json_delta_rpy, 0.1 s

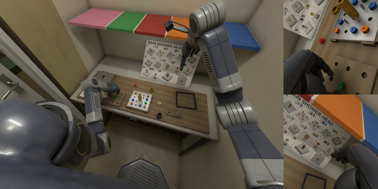R 592 17 372, 0 0 -100, 100 0 0, 96, tips 15 -12 123, 21 106 124, 4 106 125, -13 107 122, -28 104 102. L 467 398 59, 10 18 -98, -86 51 0, 18, tips 15 -24 125, 15 -70 126, 6 -44 74, -10 -40 66, -21 -39 60. Camera 103 31 689, 56 23 -80, 39 -92 0

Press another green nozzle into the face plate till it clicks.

{}
